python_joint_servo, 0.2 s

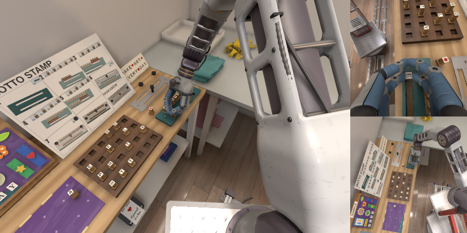R joints -14 50 97 28 63 -63, 722 222 44, -50 31 -81, 54 84 0, 0, tips 18 -6 146, 18 5 146, -18 12 146, -18 -12 146. Torso joints 430. Base. Head 2 52. Camera 278 193 578, 61 2 -79, 4 -100 0
arm.servo_j([-0.245, 0.867, 1.685, 0.494, 1.108, -1.099])
arm.gripper.move(0.000)
arm.move_thumb(0.018, -0.006, 0.146)
arm.move_index(0.018, 0.005, 0.146)
arm.move_middle(-0.018, 0.012, 0.146)
arm.move_ring(-0.018, -0.012, 0.146)
torso.move(0.430)
base.move(0.000, 0.000, 0.000)
head.move(0.040, 0.910)

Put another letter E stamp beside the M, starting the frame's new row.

arm.servo_j([-0.247, 0.878, 1.685, 0.498, 1.098, -1.104])
arm.move_thumb(0.018, 0.000, 0.143)
arm.move_index(0.018, -0.005, 0.140)
arm.move_middle(-0.018, -0.002, 0.140)
arm.move_ring(-0.018, 0.003, 0.140)
head.move(0.042, 0.910)
